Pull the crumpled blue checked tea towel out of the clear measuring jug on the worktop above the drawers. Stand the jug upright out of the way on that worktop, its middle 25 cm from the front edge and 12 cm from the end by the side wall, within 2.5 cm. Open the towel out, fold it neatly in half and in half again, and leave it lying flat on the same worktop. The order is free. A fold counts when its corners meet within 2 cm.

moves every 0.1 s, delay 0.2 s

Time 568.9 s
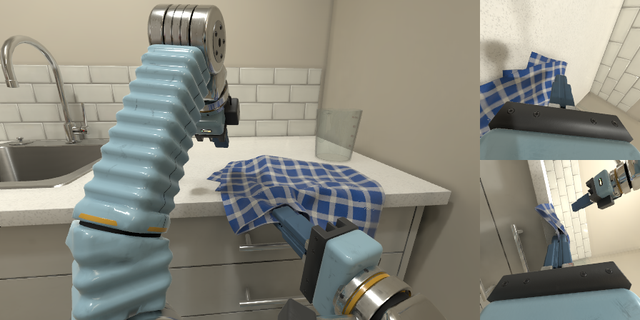C517 R512541316459492591503400492002e566552189 L487522353511567574510425566000e471551271

L491502466510509498520
L491506467510509497500
L491507468510509496509
L492507468510509496500
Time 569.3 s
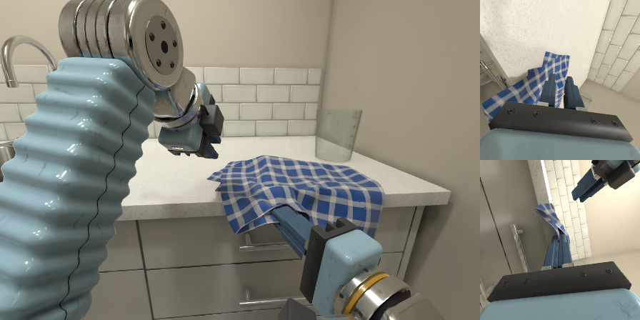C517 R512541316459492591503400492002e566552189 L483523339522555580515417553020e459561259

L493508468510509496509
L493509470510508496500
L494511472510507496509
L497514477510506496500
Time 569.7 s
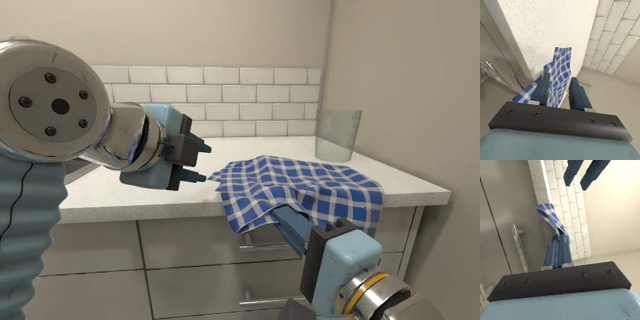C517 R512541316459492591503400492002e566552189 L480526327535542584516409539038e448576251

L499516481510505495509
L501519485510504495500e480544496
L503520486510503496500e470548533
L504520487510502496500e465548576
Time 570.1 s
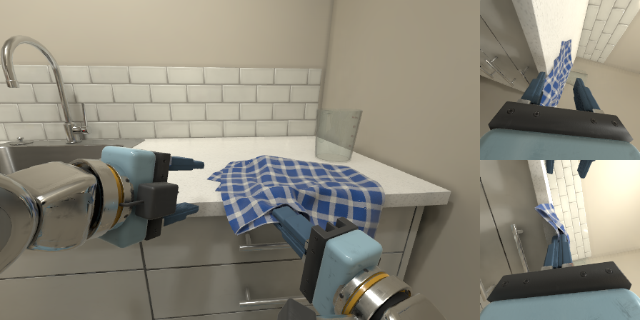C517 R512541316459492591503400492002e566552189 L479533319543526586512404524056e440593246

L502519487510502494500e473542588
L505517488509500494500e487531570
L509515488508499495500e496520548
L515513489507498497500e499513531
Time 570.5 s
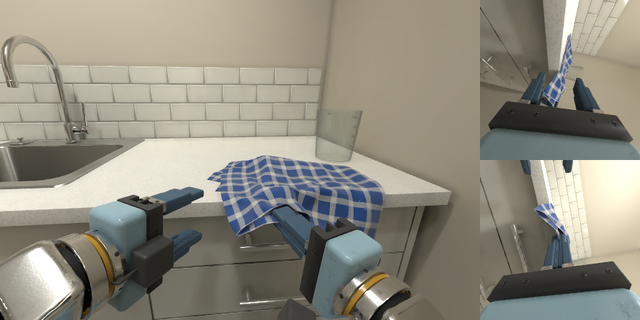C517 R512541316459492591503400492002e566552189 L481542314546511588505401510056e430610274

L518511489506497497500e501505518
L520510489505496498500e501501513
L519509490504496498500e502496513
L515507493503497499500e502496513
